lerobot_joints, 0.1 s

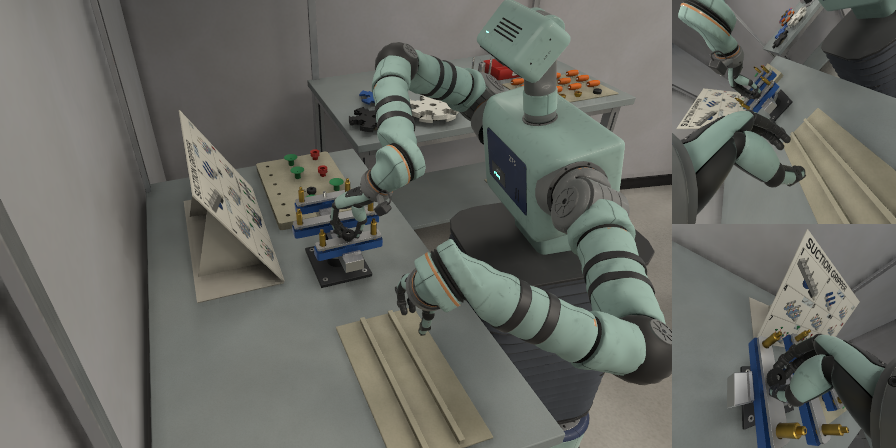R joints 135 15 -100 80 130 -109 159, 498 91 127, 1 0 -100, 80 -60 1, 17, tips 9 25 104, 20 54 105, 3 54 105. L joints 39 82 -1 99 157 -114 -15, 442 357 139, 0 0 -100, -13 99 0, 36, tips 13 -15 104, 18 -64 105, 3 -63 105. Torso joints 181. Base. Camera 656 911 750, -13 -80 -58, -98 18 -3
{"right_j1.pos": 135.0, "right_j2.pos": 15.3, "right_j3.pos": -99.6, "right_j4.pos": 79.9, "right_j5.pos": 129.9, "right_j6.pos": -108.7, "right_j7.pos": 158.8, "right_grip.pos": 21, "right_thumb_x.pos": 8.8, "right_thumb_y.pos": 24.8, "right_thumb_z.pos": 104.0, "right_index_x.pos": 20.3, "right_index_y.pos": 54.3, "right_index_z.pos": 105.5, "right_middle_x.pos": 3.0, "right_middle_y.pos": 53.6, "right_middle_z.pos": 105.0, "left_j1.pos": 38.9, "left_j2.pos": 82.3, "left_j3.pos": -1.4, "left_j4.pos": 99.5, "left_j5.pos": 157.0, "left_j6.pos": -114.2, "left_j7.pos": -14.8, "left_grip.pos": 44, "left_thumb_x.pos": 12.7, "left_thumb_y.pos": -15.0, "left_thumb_z.pos": 104.3, "left_index_x.pos": 17.9, "left_index_y.pos": -63.5, "left_index_z.pos": 105.1, "left_middle_x.pos": 3.1, "left_middle_y.pos": -63.2, "left_middle_z.pos": 105.0, "t1.pos": 180.5, "forward.pos": 0.0, "left.pos": 0.0, "turn_left.pos": 0.0}

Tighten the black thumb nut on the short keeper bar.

{"right_j1.pos": 135.0, "right_j2.pos": 15.4, "right_j3.pos": -99.7, "right_j4.pos": 80.1, "right_j5.pos": 130.1, "right_j6.pos": -108.7, "right_j7.pos": 159.0, "right_grip.pos": 2, "right_thumb_x.pos": 19.8, "right_thumb_y.pos": 50.7, "right_thumb_z.pos": 93.0, "right_index_x.pos": 17.1, "right_index_y.pos": 36.1, "right_index_z.pos": 98.4, "right_middle_x.pos": 4.0, "right_middle_y.pos": 44.6, "right_middle_z.pos": 101.0, "left_j1.pos": 39.0, "left_j2.pos": 82.3, "left_j3.pos": -1.4, "left_j4.pos": 99.6, "left_j5.pos": 157.0, "left_j6.pos": -114.1, "left_j7.pos": -14.7, "left_grip.pos": 45, "left_thumb_x.pos": 12.9, "left_thumb_y.pos": -14.8, "left_thumb_z.pos": 104.3, "left_index_x.pos": 17.9, "left_index_y.pos": -63.6, "left_index_z.pos": 105.1, "left_middle_x.pos": 3.1, "left_middle_y.pos": -63.2, "left_middle_z.pos": 104.9, "t1.pos": 180.5, "forward.pos": 0.1, "left.pos": -0.2, "turn_left.pos": 0.0}
